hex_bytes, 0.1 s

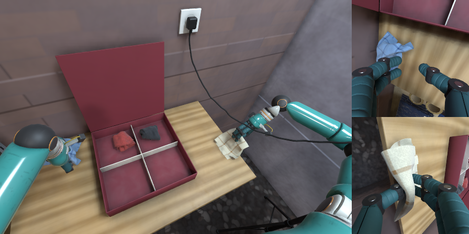R 340 643 451, -60 76 -25, -70 -65 -30, 0, tips 0 -8 145, 12 7 146, -12 7 146. L -327 558 278, -21 93 31, 54 37 -76, 28, tips 0 23 145, 12 -22 147, -12 -22 147. Base. Camera 1447, 6 75 65, 100 -8 0

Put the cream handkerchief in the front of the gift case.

7F78847B38407FA7FDFFF800800800800800800800800800800800800800800800C65800800800800800800800800800800800800
